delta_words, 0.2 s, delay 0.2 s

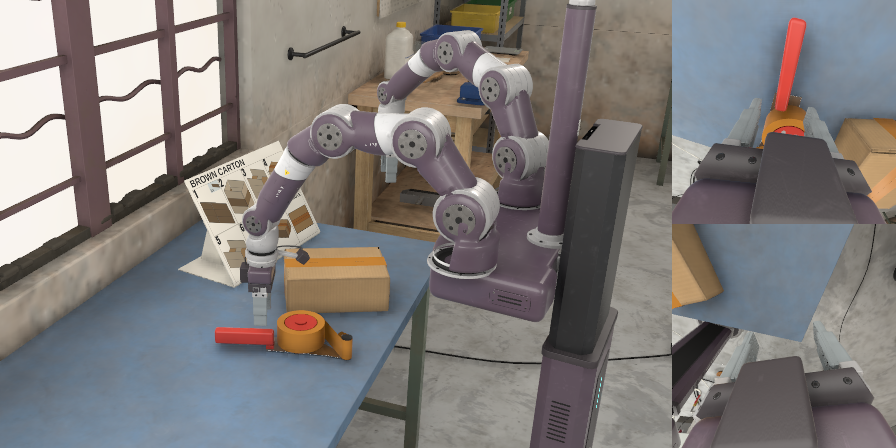R 159 700 2015, 0 100 0, -9 0 100, 80. L -145 847 1489, -1 100 0, 3 0 100, 62. Base. Camera 1718, 1 39 92, 100 -2 0

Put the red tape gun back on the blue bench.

R right 0 L left 1 up 75 tipright 1 B500500500
